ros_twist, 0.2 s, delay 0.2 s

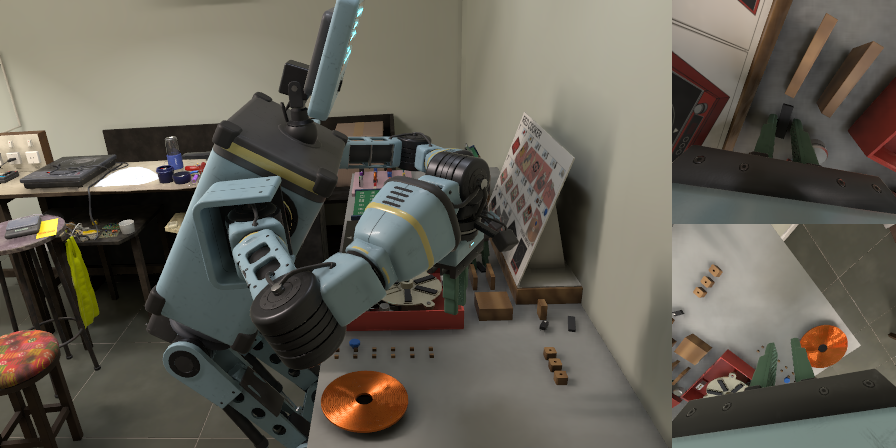R 413 -376 197, 0 0 -100, -49 -87 1, 21. L 527 101 15, 13 3 -99, -96 -24 -14, 20. Base. Camera 324 -1150 673, -11 91 -39, 99 9 -7

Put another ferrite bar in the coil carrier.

right_twist: {linear: {x: 0.000, y: 0.000, z: 0.000}, angular: {x: 0.00, y: 0.00, z: 0.00}}
right_gripper: {position: 0.021}
left_twist: {linear: {x: 0.000, y: 0.000, z: 0.000}, angular: {x: 0.00, y: 0.00, z: 0.00}}
left_gripper: {position: 0.000}
cmd_vel: {linear: {x: 0.000, y: 0.000}, angular: {z: 0.00}}
